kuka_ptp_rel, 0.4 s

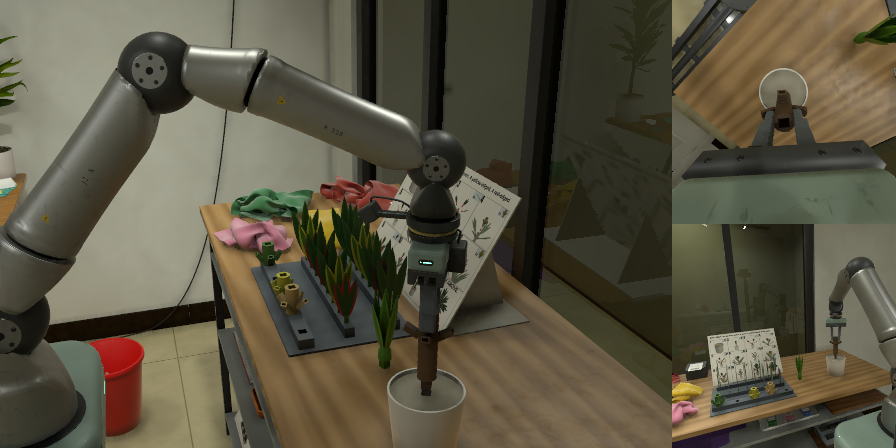R joints -4 33 -25 84 14 67 9, 594 -124 223, -1 0 -100, 53 85 -1, 26. Torso joints 505. Base. Camera 230 -918 703, 26 89 -37, 96 -29 -2

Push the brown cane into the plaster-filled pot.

PTP_REL {A1 0.23, A2 -0.20, A3 0.10, A4 0.81, A5 0.24, A6 -1.06, A7 -0.42}
GRIP(0.4)
